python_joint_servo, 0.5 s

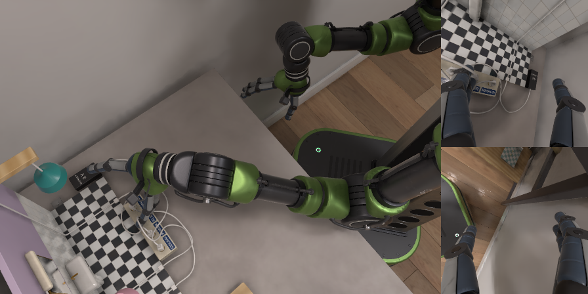R joints -23 -15 118 19 -110 30, 375 -61 677, 43 18 -88, 90 -14 41, 126, tips 0 -75 146, 12 74 147, -12 74 147. L joints 10 4 117 18 -47 132, 644 323 883, 63 31 -72, 76 -45 47, 126, tips 0 75 145, 12 -74 147, -12 -74 146. Torso joints 496. Camera 379 499 1684, 9 -37 -92, -98 -20 -2
right.servo_j([-0.402, -0.260, 2.053, 0.328, -1.919, 0.520])
right.gripper.move(0.126)
right.move_thumb(0.000, -0.075, 0.146)
right.move_index(0.012, 0.074, 0.147)
right.move_middle(-0.012, 0.074, 0.147)
left.servo_j([0.175, 0.066, 2.048, 0.311, -0.824, 2.305])
left.gripper.move(0.126)
left.move_thumb(0.000, 0.075, 0.145)
left.move_index(0.012, -0.074, 0.147)
left.move_middle(-0.012, -0.074, 0.146)
torso.move(0.496)

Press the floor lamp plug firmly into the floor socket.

right.servo_j([-0.402, -0.258, 2.051, 0.328, -1.920, 0.520])
left.servo_j([0.175, 0.057, 2.030, 0.318, -0.798, 2.295])
left.move_thumb(0.000, 0.076, 0.145)
left.move_index(0.012, -0.075, 0.147)
